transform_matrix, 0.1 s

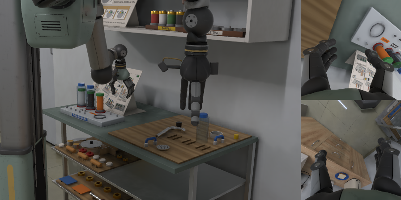R 467 -301 363, 0 0 -100, 0 100 0, 126, tips 0 -75 145, 23 74 147, 0 74 147, -23 74 147. L 160 697 183, 2 19 -98, -95 30 4, 73, tips 0 47 145, 23 -45 146, 0 -44 147, -23 -45 146. Base. Camera 389 -1231 614, -4 97 -23, 100 4 2
right matrix: -1.000 0.000 -0.002 0.467 0.001 1.000 -0.003 -0.301 0.002 -0.003 -1.000 0.363; gripper: 0.126; thumb: 0.000 -0.075 0.145; index: 0.023 0.074 0.147; middle: 0.000 0.074 0.147; ring: -0.023 0.074 0.147
left matrix: -0.307 -0.951 0.018 0.160 -0.933 0.305 0.189 0.697 -0.185 0.041 -0.982 0.183; gripper: 0.073; thumb: 0.000 0.047 0.145; index: 0.023 -0.045 0.146; middle: 0.000 -0.044 0.147; ring: -0.023 -0.045 0.146
base: 0.000 0.000 0.000

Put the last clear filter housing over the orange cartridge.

right matrix: -1.000 0.001 -0.002 0.467 0.001 1.000 -0.002 -0.301 0.002 -0.002 -1.000 0.363
left matrix: -0.305 -0.952 0.030 0.220 -0.941 0.306 0.144 0.675 -0.146 0.016 -0.989 0.177; gripper: 0.074; thumb: 0.000 0.046 0.145; middle: 0.000 -0.044 0.146
